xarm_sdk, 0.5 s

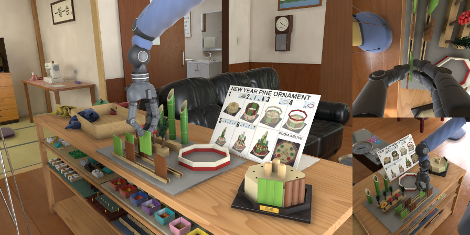R 582 -144 168, 1 0 -100, 100 -2 1, 2, tips 0 -13 176, 15 11 178, -15 11 178. Camera -20 -967 476, 66 71 -25, 73 -69 -4
arm.set_servo_cartesian([582.3, -144.0, 168.4, 179.5, -0.2, 89.1])
arm.set_gripper_position(8)
arm.move_thumb(0.0, -12.9, 176.0)
arm.move_index(15.2, 10.8, 177.9)
arm.move_middle(-15.2, 11.4, 177.8)

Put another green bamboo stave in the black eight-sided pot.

arm.set_servo_cartesian([645.6, -251.6, 216.3, 180.1, 0.0, 113.8])
arm.set_gripper_position(0)
arm.move_thumb(0.0, 1.8, 169.7)
arm.move_index(15.2, -1.4, 172.8)
arm.move_middle(-15.2, 1.4, 173.6)
